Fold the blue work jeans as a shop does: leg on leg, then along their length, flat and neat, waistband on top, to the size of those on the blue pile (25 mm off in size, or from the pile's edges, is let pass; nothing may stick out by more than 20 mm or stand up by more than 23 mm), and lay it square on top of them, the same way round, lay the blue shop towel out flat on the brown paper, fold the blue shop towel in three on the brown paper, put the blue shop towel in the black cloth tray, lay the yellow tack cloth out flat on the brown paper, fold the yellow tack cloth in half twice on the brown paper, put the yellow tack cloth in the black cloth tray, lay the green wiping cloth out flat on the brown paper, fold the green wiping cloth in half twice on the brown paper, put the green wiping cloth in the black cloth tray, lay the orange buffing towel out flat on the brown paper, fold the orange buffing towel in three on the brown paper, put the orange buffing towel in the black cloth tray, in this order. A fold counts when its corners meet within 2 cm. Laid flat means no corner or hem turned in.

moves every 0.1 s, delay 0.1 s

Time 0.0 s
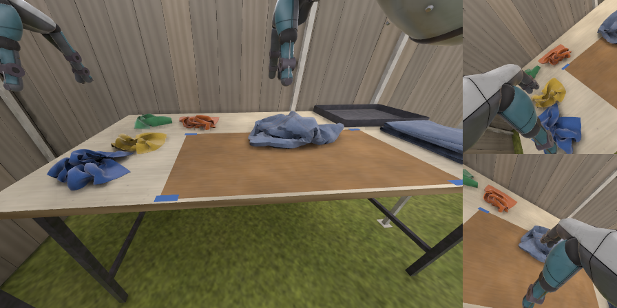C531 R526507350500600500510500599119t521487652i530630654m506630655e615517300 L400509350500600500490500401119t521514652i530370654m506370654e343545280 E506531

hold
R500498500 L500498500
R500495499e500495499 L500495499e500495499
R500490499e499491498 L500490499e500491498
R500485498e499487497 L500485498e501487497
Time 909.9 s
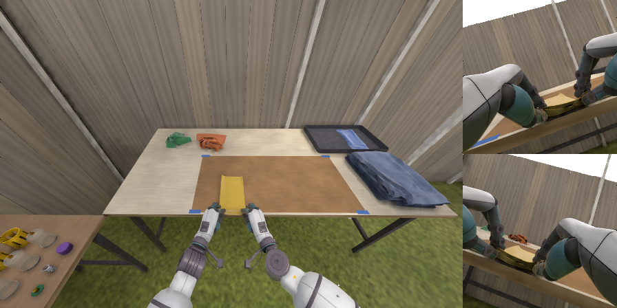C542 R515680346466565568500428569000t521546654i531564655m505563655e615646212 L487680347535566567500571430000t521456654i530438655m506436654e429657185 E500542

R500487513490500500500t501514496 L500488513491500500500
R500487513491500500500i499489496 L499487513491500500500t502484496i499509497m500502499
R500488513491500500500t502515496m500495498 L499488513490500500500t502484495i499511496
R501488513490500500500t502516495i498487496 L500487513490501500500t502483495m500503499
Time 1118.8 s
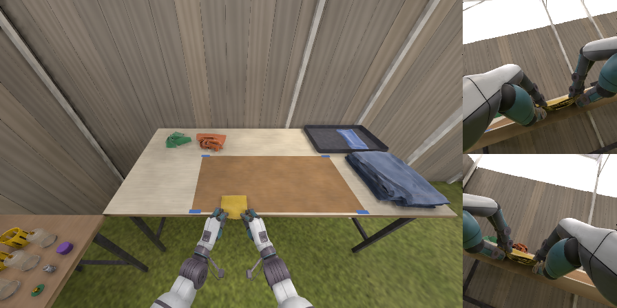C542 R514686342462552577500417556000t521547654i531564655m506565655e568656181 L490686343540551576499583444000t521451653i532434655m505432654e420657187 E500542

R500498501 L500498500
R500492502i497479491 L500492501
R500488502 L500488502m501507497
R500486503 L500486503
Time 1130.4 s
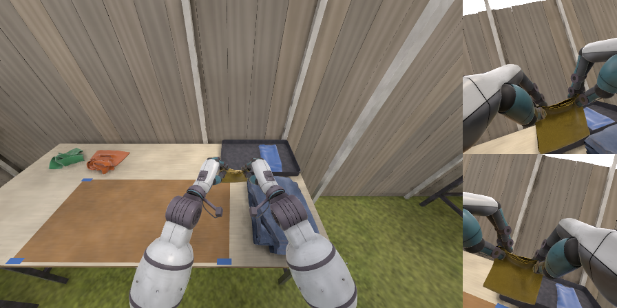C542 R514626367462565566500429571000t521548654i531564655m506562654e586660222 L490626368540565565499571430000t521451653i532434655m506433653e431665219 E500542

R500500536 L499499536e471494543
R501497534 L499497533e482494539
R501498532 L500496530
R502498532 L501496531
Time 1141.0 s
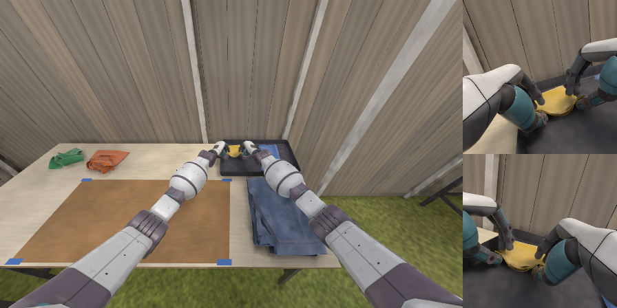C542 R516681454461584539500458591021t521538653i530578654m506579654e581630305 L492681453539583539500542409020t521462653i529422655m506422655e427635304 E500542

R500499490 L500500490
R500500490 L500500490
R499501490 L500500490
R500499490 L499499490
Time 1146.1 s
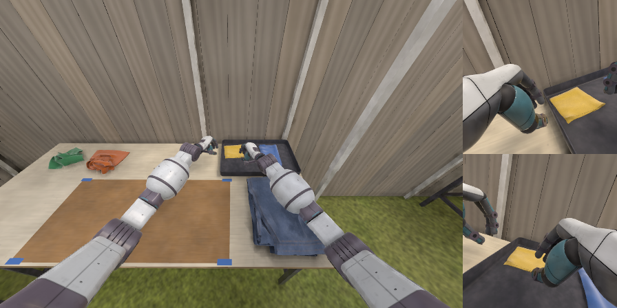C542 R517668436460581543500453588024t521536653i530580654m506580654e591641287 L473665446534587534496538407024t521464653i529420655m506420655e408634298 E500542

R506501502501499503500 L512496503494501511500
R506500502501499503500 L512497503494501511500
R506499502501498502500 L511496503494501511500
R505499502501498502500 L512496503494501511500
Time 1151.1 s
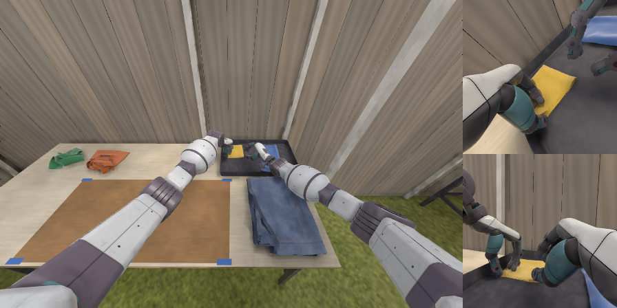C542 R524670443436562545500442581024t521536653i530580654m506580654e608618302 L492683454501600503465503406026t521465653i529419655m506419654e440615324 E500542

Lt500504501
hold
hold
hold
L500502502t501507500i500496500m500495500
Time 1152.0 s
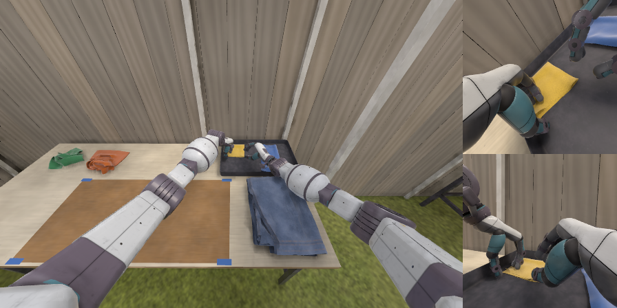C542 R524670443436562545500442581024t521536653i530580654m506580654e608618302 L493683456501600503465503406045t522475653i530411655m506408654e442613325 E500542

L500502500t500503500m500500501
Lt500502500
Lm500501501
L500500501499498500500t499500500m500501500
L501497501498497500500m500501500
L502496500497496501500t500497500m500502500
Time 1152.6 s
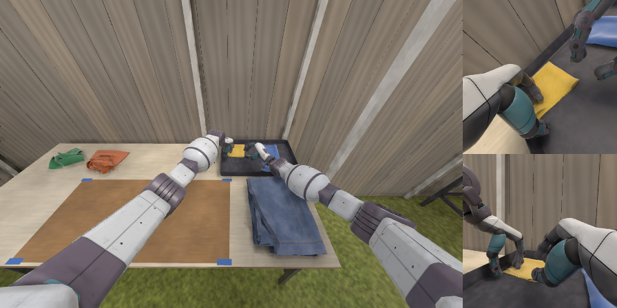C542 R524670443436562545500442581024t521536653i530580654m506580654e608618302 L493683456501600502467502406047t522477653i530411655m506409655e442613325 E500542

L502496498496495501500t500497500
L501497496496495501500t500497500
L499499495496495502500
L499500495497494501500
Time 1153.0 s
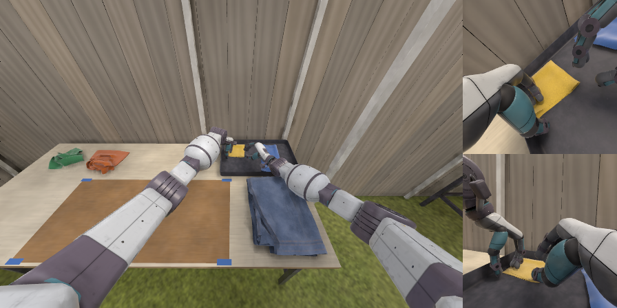C542 R524669443436562545500442581024t521536653i530580654m506580654e608618302 L493681454500600497474497404043t522474653i529411655m506410655e444611326 E500542

L499500495497494501500
L499502494497495501500e497500500
L500501494498496500500
L499501494499496500500
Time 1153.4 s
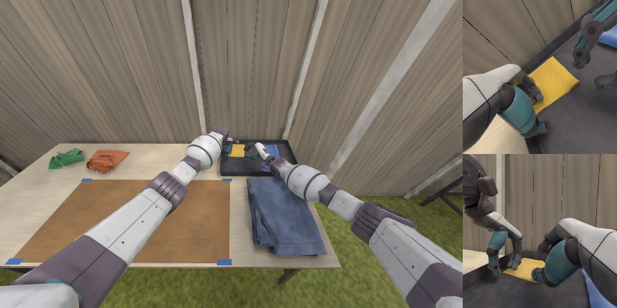C542 R524670443436562545500442581024t521536653i530580654m506580654e608618302 L493681452499600493482492402042t521474653i529411655m506410655e443611326 E500542

L499501494499497500500
L499501494
L499502495
L499504495
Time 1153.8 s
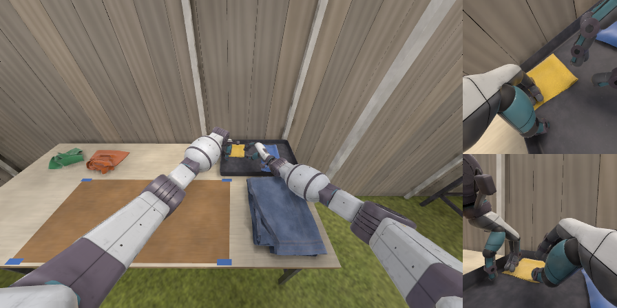C542 R524669443436562545500442581024t521536653i530580654m506580654e608618302 L493682449499600491485491401042t521474653i529411655m506410655e441614325 E500542

L499504496
L499504497
hold
hold
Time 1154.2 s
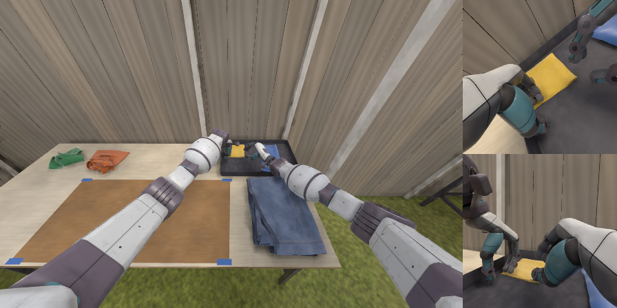C542 R524669443436562545500442581024t521536653i530580654m506580654e608618302 L492682448499600492485492401042t521474653i530411655m506411655e440615324 E500542

hold
Li501500500
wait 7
Li500499500
hold
hold
L500494498
L499485497i499499500
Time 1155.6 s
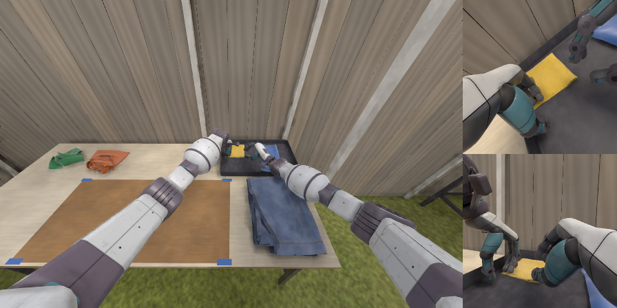C542 R524670443436562545500442581024t521536653i530580654m506580654e608618302 L492682448499600492485492401042t521473653i530411654m506411654e440616323 E500542

L498479498
L497478498500499500500i500501500
L493482496502499498500
L489486496505499496500
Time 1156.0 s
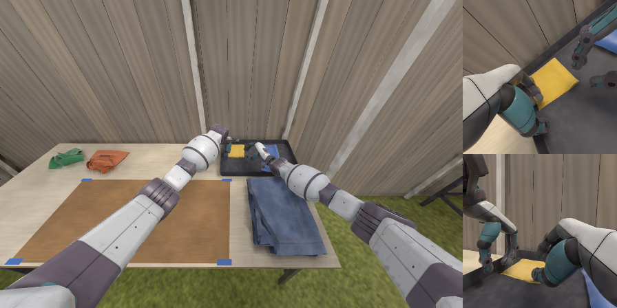C542 R524669443436562545500442581024t521536653i530580654m506580654e608618302 L492674447499600492486492401043t521473653i529410654m506410655e436616323 E500542

L485489498507499494500
L482490498509499493500
L481491498510499492500
L481492497510499492500
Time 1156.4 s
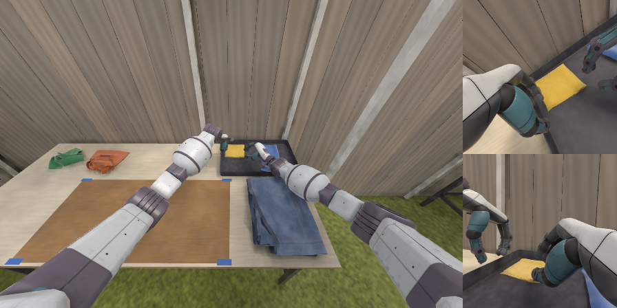C542 R524669443436562545500442581024t521536653i530580654m506580654e608618302 L486668446507600503487504401042t521473653i530411655m506410655e426622316 E500542

L482491497510498492500
L482493497510498492500
L484498498509499491500
L487502499509499490500
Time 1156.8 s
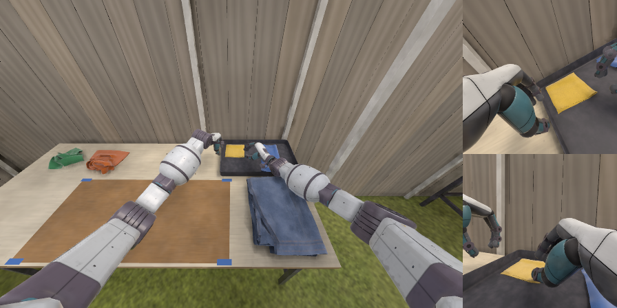C542 R524669443436562545500442581024t521536653i530580654m506580654e608618302 L478664446518597518491520402042t521473653i530411655m506410655e416629307 E500542

L488503499509499490500
L488504498508500490500
L488503498508500490500e486508483
L488503498508499490500
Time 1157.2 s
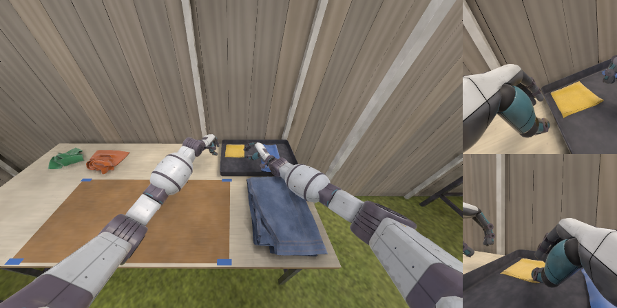C542 R524669443436562545500442581024t521536653i530580654m506580654e608618302 L474664445532590530495533406042t521473653i530411655m506410655e410634299 E500542

L493503499506499494500
L498502500
hold
hold
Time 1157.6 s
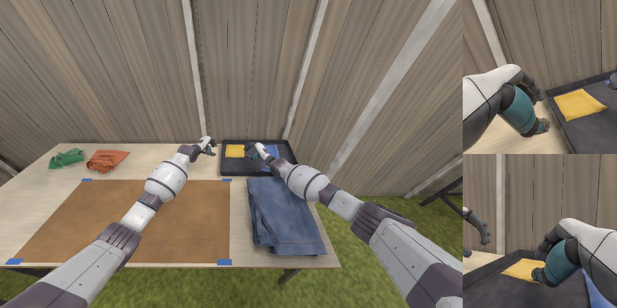C542 R524669443436562545500442581024t521536653i530580654m506580654e608618302 L471664445539584538500541409042t521473653i530411655m506410655e408637295 E500542

hold
hold
R492489495498502495500t500496500i500504500m500503500 L489490494499500504500t500499500i500501500m500501500
R485478489496503489500t500493500i500507500m500507500 L479480489498500508500t500495499i500503499m500502499
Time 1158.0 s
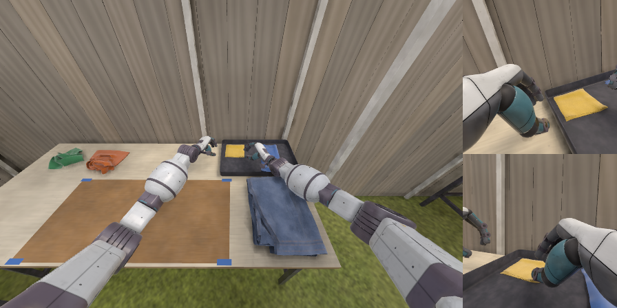C542 R524670443436562545500442581024t521536653i530580654m506580654e608618302 L471665445539584538500541409042t521473653i530411655m506410655e407637295 E500542

R484471486495503487500t500492500i500508500m500508500 L475474487497500510500t500499500i500501500m500501500
R487471487495504487500 L475476487497500510500i500499500
R487474488495505487500 L476477488497499510500
R487476489495504487500 L475479489497499510500
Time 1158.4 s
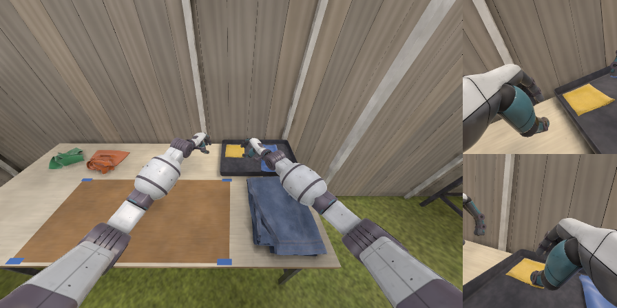C542 R518659438450575543495448585039t521528653i530588654m506588654e602631293 L460655441527590535495538408039t521471653i530413654m506412655e399634293 E500542

R483477489496501487500 L474481489497501508500
R478479489496499487500 L471484488497502507500
R473483488495497487500 L469488488497501506500
R472484489494496488500 L468488488497501505500
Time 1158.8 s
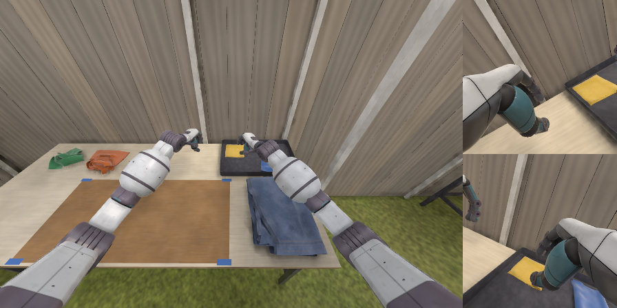C542 R512650432467586539488456589041t521528653i530589654m506589654e596633293 L448647435515594532490533406040t521472653i530411654m506412655e388629291 E500542

R474484490494495488500 L468488489497502505500e472482494
R475484490494495487500 L469488490497502504500
R474484490495495487500 L469488489497502504500
R475486490495496488500 L471490489497502504500
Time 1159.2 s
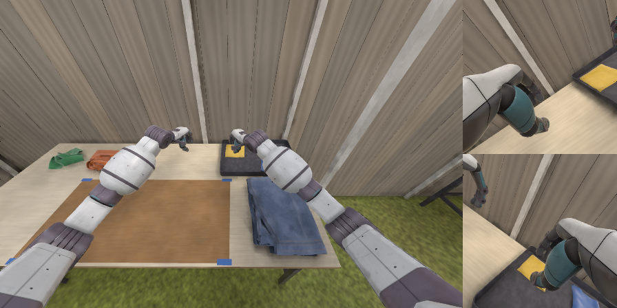C542 R501643427482594530474467591041t521528653i530589654m506589654e592627303 L434642430508596528485529405040t521472653i530411654m506412655e377622288 E500542

R485491494496497493500 L481493494498501503500
R495496498 L493497498
hold
R502500501500500500500
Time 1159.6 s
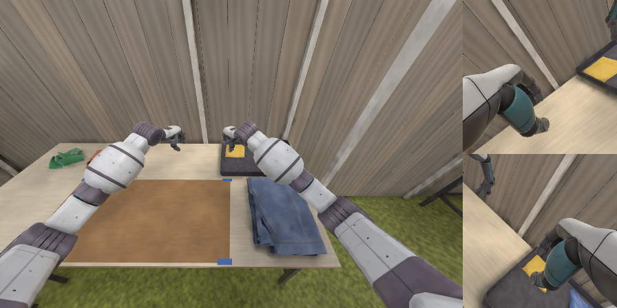C542 R495639424491597524467474591041t521528653i530589654m506589654e589623310 L425639427505597525483526405040t521472653i530411654m506412655e372618287 E500542

hold
hold
R498501499
hold
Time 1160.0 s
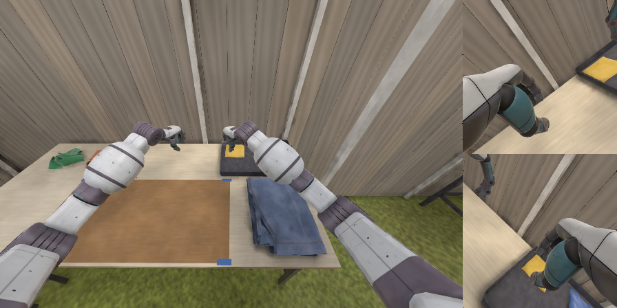C542 R495639424491597524467474591041t521528653i530589654m506589654e588623309 L425639427505597525483526405040t521472653i530411654m506412655e371618286 E500542

L500500500
hold
hold
hold
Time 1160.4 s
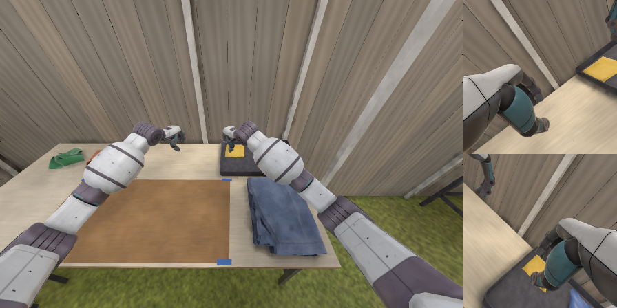C542 R494639424491597524467474591041t521528653i530589654m506589654e588623309 L425639427505597525483526405040t521472653i530411654m506412655e371618286 E500542

hold
B500502500
B500503500
B500505500
B500506500
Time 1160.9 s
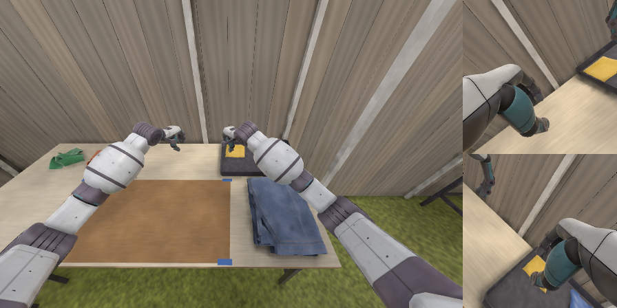C542 R494639424491597524467474591041t521528653i530589654m506589654e588623309 L425639427505597525483526405040t521472653i530411654m506412655e371618286 E500542

B500508500
B500510500
B500511500
B500513500
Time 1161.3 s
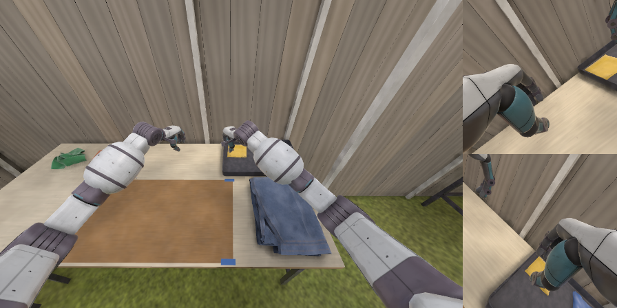C542 R494639424491597524467474591041t521528653i530589654m506589654e588623309 L425639427505597525483526405040t521472653i530411654m506412655e371618286 E500542

B500514500
B500516500
B500517500
B500519500
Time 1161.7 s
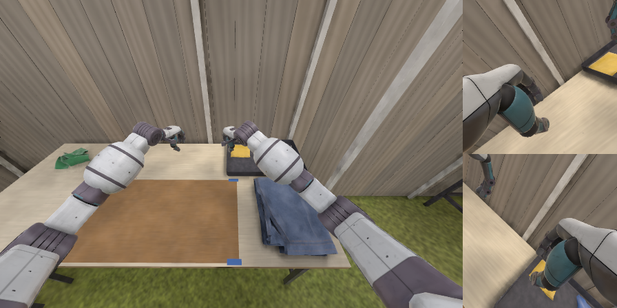C542 R494640424491597524467474591041t521528653i530589654m506589654e589623309 L425639427505597525483526405040t521472653i530411654m506412655e372618286 E500542

B500520500
B500521500
B500523500
B500524500
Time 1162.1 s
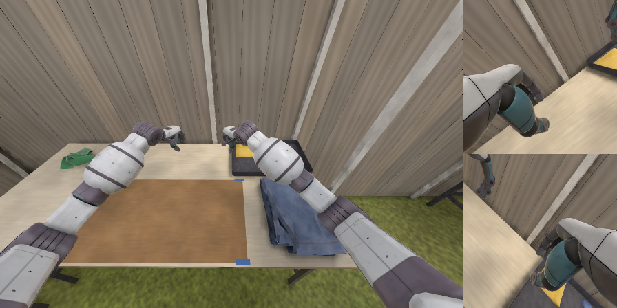C542 R494640424491597524467474591041t521528653i530589654m506589654e589623309 L425639427505597525483526405040t521472653i530411654m506412655e372618286 E500542

B500525500
B500527500
B500528500
B500529500
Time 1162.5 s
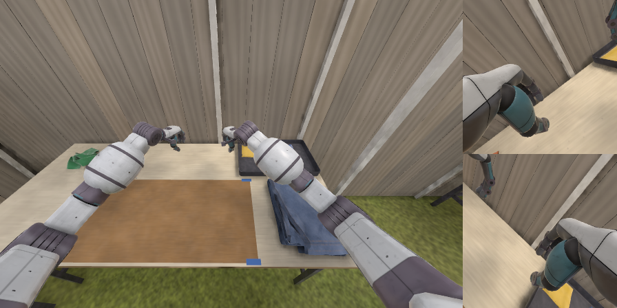C542 R494639424491597524467474591041t521528653i530589654m506589654e589623309 L425639427505597525483526405040t521472653i530411654m506412655e372618286 E500542

B500530500
B500531500
B500532500
B500534499
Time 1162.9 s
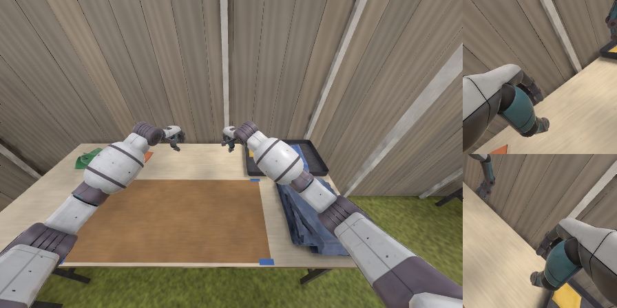C542 R494640424491597524467474591041t521528653i530589654m506589654e590623309 L425639427505597525483526405040t521472653i530411654m506412655e372618286 E500542

B500535499
B500535500
B500535501
B500536500
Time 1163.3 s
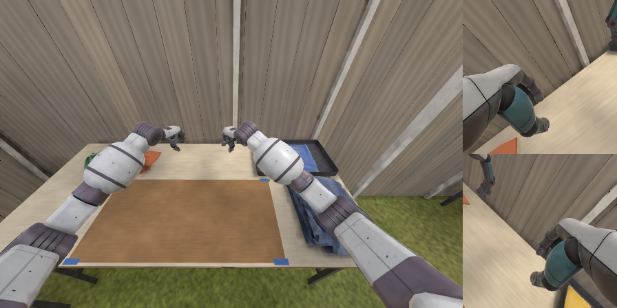C542 R494640424491597524467474591041t521528653i530589654m506589654e590623309 L425639427505597525483526405040t521472653i530411654m506412655e373618286 E500542

B500537500
B500538500
B500539500
B500539499
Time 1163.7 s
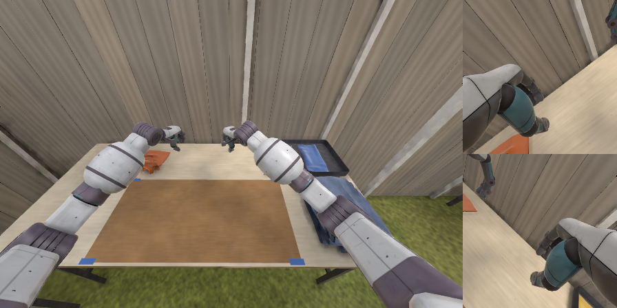C542 R494639424491597524467474591041t521528653i530589654m506589654e590623309 L425639427505597525483526405040t521472653i530411654m506412655e373618286 E500542

B500540500
B500540500
B500540500
B500540500
